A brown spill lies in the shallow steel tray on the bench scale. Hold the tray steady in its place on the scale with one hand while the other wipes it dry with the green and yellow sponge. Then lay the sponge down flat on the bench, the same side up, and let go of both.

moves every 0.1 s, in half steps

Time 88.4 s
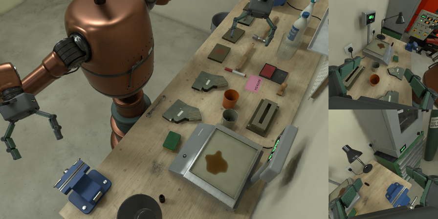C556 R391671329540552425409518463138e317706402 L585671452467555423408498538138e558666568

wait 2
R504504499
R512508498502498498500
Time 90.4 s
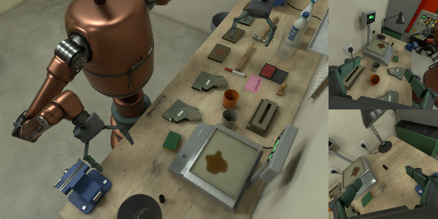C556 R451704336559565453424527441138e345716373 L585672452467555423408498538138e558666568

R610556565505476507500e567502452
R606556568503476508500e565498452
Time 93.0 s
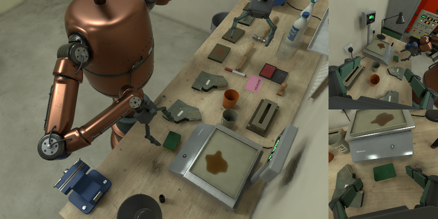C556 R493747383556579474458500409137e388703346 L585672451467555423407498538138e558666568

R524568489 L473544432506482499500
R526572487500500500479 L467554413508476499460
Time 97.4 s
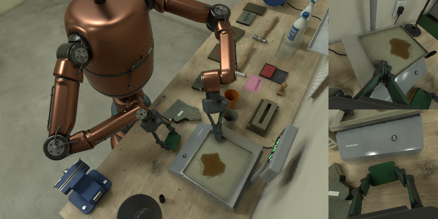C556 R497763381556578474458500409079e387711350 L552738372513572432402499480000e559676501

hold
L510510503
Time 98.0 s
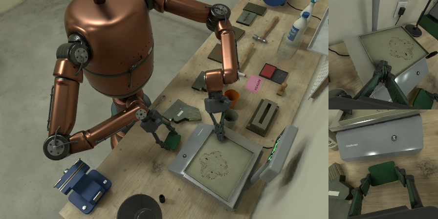C556 R497763381556578474458500409079e387711350 L555738372513572432402499480000e560676502

L528512506
L520510505
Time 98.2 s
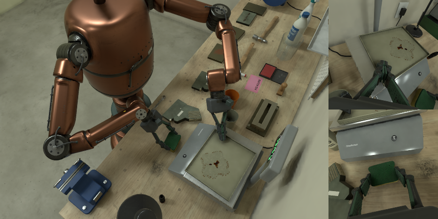C556 R497763381556578474458500409079e387711350 L557738372513572432402499480000e560677502

hold
hold
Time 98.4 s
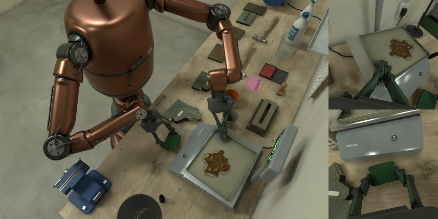C556 R497763381556578474458500409079e387711350 L558738372513572432402499480000e560677503

L506512503
R502498498
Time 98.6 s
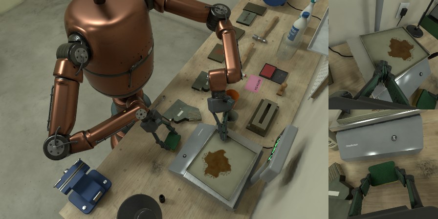C556 R497763381556578474458500409079e387711350 L558738372513572432402499480000e560677503

R502482498
R504460497
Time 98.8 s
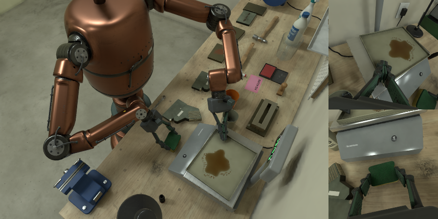C556 R497762381556579474458500409079e387711350 L558738372513572432402499480000e560677503

R509428495500502500500e525468479
R513406494500504500500e538460475
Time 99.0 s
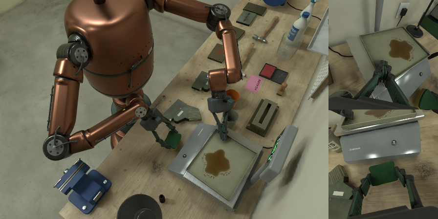C556 R498756381556578474458500409078e389708349 L558738372513572432402499480000e560677503

R520392488500508502500
R528388484500510502500
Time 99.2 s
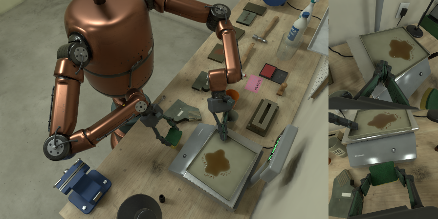C556 R499747380556579473456500410078e393704346 L558738372513572432402499480000e560677503

R544394473500512502500
R557404467502512500500
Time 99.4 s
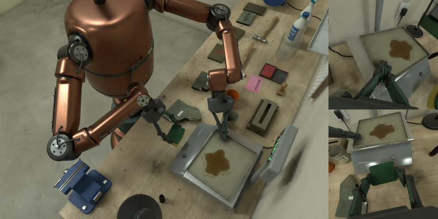C556 R502736378554579471453500412078e399701344 L558738372513572432402499480000e560677503

R574424457502512500500
R585442449500512500500
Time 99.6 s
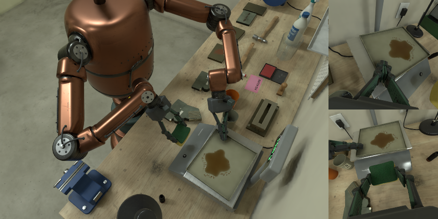C556 R508729374553579469449500414078e406698343 L558738372513572432402499480000e560677503

R596466442500512500500
R601482439498512500500
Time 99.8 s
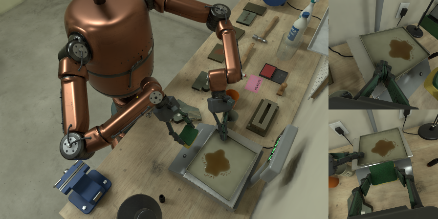C556 R517725369551579467446500416078e414697343 L558738372513572432402499480000e560677503

R601496437500512500500
R601504439498512500500
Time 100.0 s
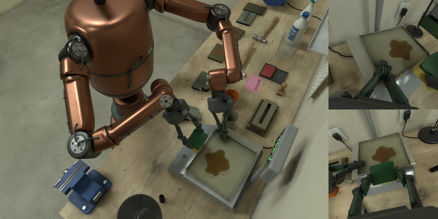C556 R526724363550580465443500418078e421696345 L558738372513572432402499480000e560677503

R597518440498510498500
R590532445498508498500
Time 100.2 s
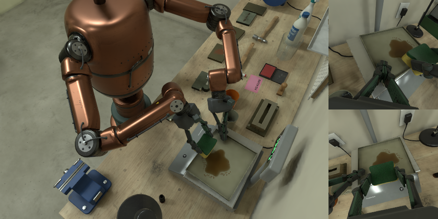C556 R535725358548580464440500420078e427696346 L558738372513572432402499480000e560677503

R562548462
R531556482 L506510503
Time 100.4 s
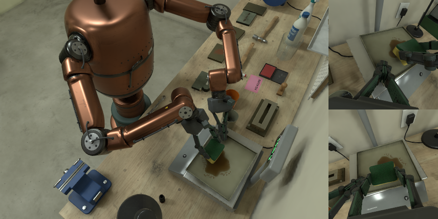C556 R542729354547580463438500421078e432697348 L558738372513572432402499480000e560677503

R507554495
R500542498
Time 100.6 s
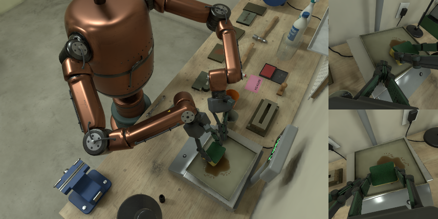C556 R543734353548580463438500421078e431699349 L558738372513572432402499480000e560677503

R500524500
R500512500
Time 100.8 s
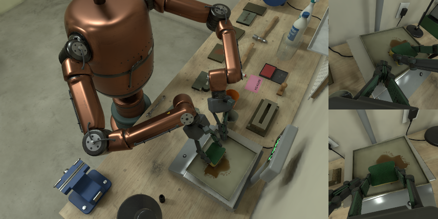C556 R543736353548579462438500421079e431700349 L558738372513572432402499480000e560677503

L506512503
hold
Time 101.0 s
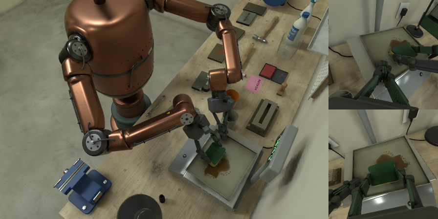C556 R543736353548579462438500421079e430701349 L558738372513572432402499480000e560677503

hold
R490506497
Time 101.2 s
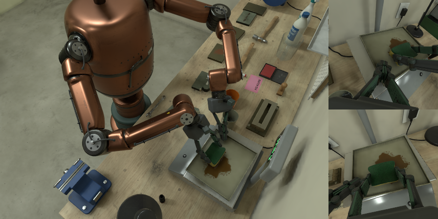C556 R543736353549579462438500421079e430701349 L558738372513572432402499480000e560677503

R471506494
R456506484
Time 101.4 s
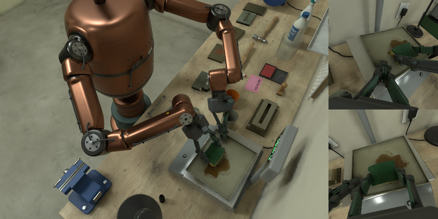C556 R542736353549579462438500421079e429701348 L558738372513572432402499480000e560677503

R447506471
R454506454
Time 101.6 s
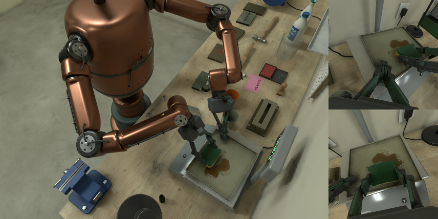C556 R537736351549579462439500421079e424700347 L558738372513572432402499480000e560677503

R467506441
R488506436
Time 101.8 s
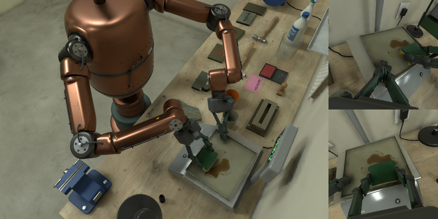C556 R533736346549579462439500421079e419700345 L558738372513572432402499480000e560677503

R510506437
R530506441
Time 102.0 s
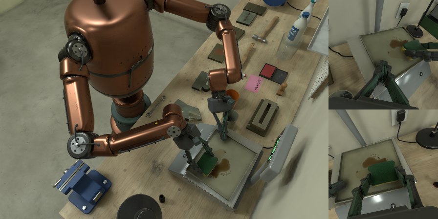C556 R534736340549579463439500421079e418699345 L558738372513572432402499480000e560677503

R543504447
R552504454
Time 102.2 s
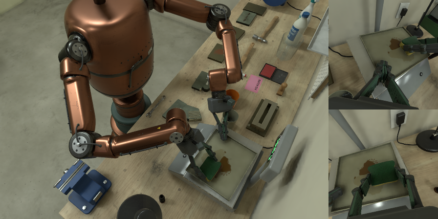C556 R537736336548579463439500421079e421698345 L558738372513572432402499480000e560677503

R558504461
R562506472
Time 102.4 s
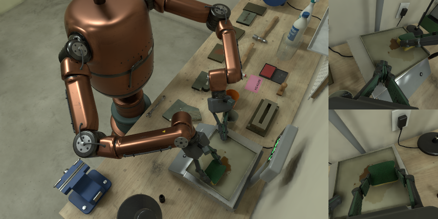C556 R542736332548579463438500421079e425697346 L558738372513572432402499480000e560677503

R565506484
R564504504
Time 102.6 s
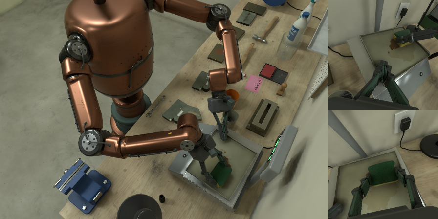C556 R548736330548579463438500421079e430697347 L558738372513572432402499480000e560677503

R561506524
R551504541
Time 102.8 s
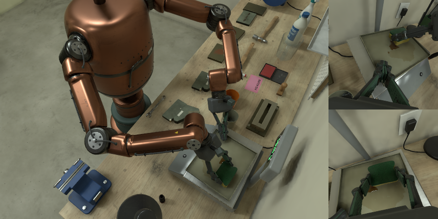C556 R553736331548579462438500421079e435696349 L558738372513572432402499480000e560677503

R535504555
R516506563
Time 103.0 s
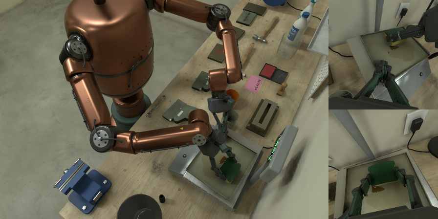C556 R557736336548579462438500421079e439696351 L558738372513572432402499480000e560677503

R501506567
R483506564
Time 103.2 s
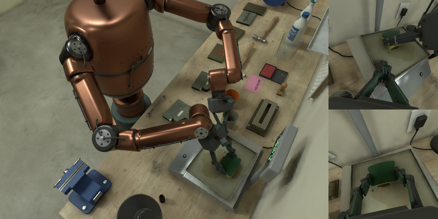C556 R557736342548579462438500421079e440697352 L558738372513572432402499480000e560677503

R470506559
R455506549
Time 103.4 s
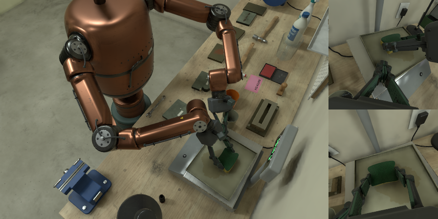C556 R555736347549579462438500421079e439698352 L558738372513572432402499480000e560677503

R445506533
R442506509
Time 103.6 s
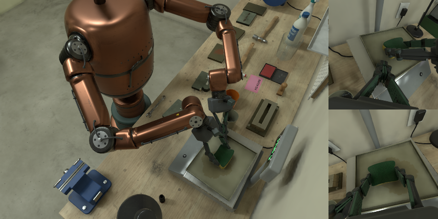C556 R551736351549578462438500421079e436699351 L558738372513572432402499480000e560677503

R450508479
R465506459
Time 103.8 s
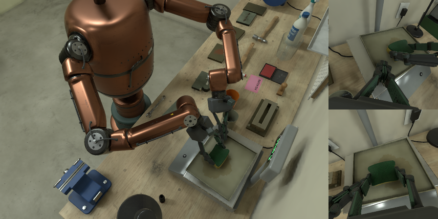C556 R546736350549578462439500421079e432699349 L558738372513572432402499480000e560677503

R484508450
R497506459
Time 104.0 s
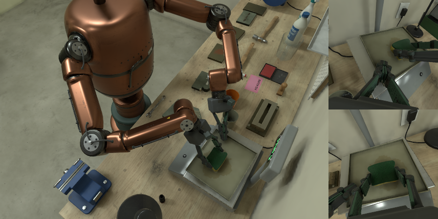C556 R544736346549579462439500421079e429699348 L558738372513572432402499480000e560677503

R501506474
hold
